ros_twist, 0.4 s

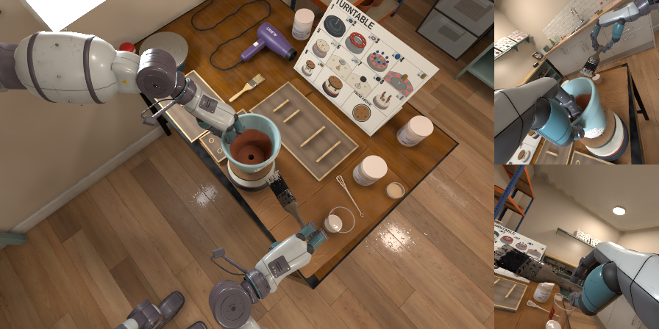R 664 -87 981, 70 -5 -72, 68 -25 68, 13, tips 22 43 152, 33 76 154, 9 76 153. L 698 260 993, 12 -7 -99, -49 86 -12, 4, tips 22 -45 153, 34 -69 154, 9 -69 154. Base. Camera 513 -40 1695, 22 26 -94, 73 -68 -1

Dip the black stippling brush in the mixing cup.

right_twist: {linear: {x: 0.052, y: -0.073, z: 0.051}, angular: {x: -0.43, y: -0.08, z: 0.17}}
right_gripper: {position: 0.000}
right_thumb: {thumb_x: 0.000, thumb_y: 0.000, thumb_z: 0.000}
right_index: {index_x: 0.000, index_y: 0.000, index_z: 0.000}
right_middle: {middle_x: 0.000, middle_y: 0.000, middle_z: 0.000}
left_twist: {linear: {x: 0.007, y: 0.003, z: 0.003}, angular: {x: 0.00, y: 0.00, z: -0.09}}
left_gripper: {position: 0.008}
left_thumb: {thumb_x: -0.001, thumb_y: 0.008, thumb_z: -0.001}
left_index: {index_x: 0.000, index_y: -0.008, index_z: 0.000}
left_middle: {middle_x: 0.000, middle_y: -0.008, middle_z: -0.002}
cmd_vel: {linear: {x: 0.000, y: 0.000}, angular: {z: 0.000}}
